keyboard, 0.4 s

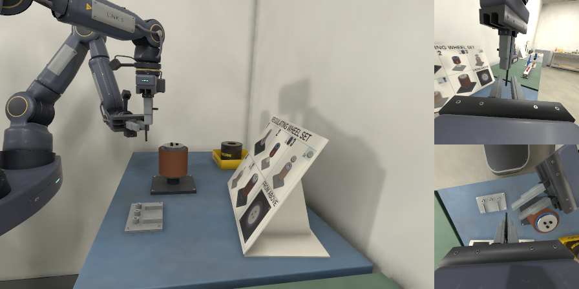R -186 107 732, 0 100 0, -12 0 99, 4. L -215 134 762, 61 0 -80, -80 0 -61, 18. Base. Camera 363, 1 23 97, 100 -4 0

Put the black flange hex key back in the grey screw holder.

R> f1 w1 x4 L> w1
